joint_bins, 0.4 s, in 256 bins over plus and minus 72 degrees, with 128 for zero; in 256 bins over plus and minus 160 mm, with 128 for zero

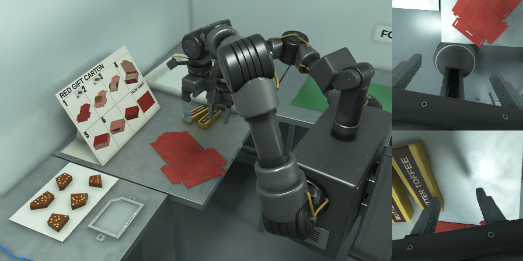R joints 101 34 -96 86 -82 17 51, 579 -242 49, -1 20 -98, -100 -3 0, 58. L joints 160 2 -136 97 -37 65 -173, 450 76 317, 0 0 -100, 0 -100 0, 110. Torso joints 623. Base. Camera -154 959 1023, 46 -66 -59, -82 -57 -1

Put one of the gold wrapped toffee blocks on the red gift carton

136 121 108 107 138 141 116 116 128 128 128 128 128 128 128 255 129 128 128 128
